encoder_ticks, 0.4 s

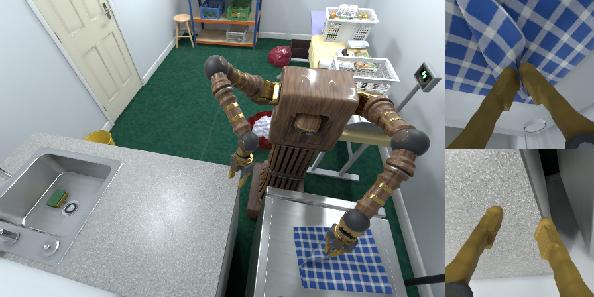R joints 148 35 29 113 -70 -58 86, 469 -283 1043, 21 -15 -97, 57 82 0, 40. L joints 114 5 31 67 -47 -41 4, 632 120 915, 27 -5 -96, 55 83 11, 2. Torso joints 398. Camera 876 -213 1796, -58 -17 -79, -23 97 -4
3727,2451,2372,3333,1251,1388,3029,40,3340,2107,2399,2815,1519,1584,2089,2,398

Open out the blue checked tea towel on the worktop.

3727,2451,2372,3334,1251,1388,3030,40,3311,2128,2373,2790,1496,1639,2063,36,398
